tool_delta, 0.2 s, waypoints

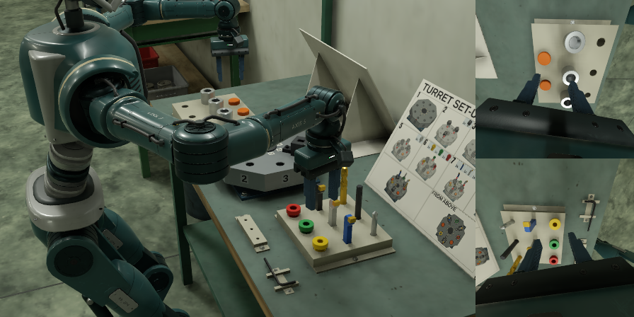R 145 645 1015, 0 100 0, -83 0 -56, 50. L -47 629 1703, 0 100 0, -99 0 -12, 54. Base. Camera 798, -2 47 88, 100 4 0

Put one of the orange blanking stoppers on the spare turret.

R500500501500500500500 L507483535501501536500 B500500500
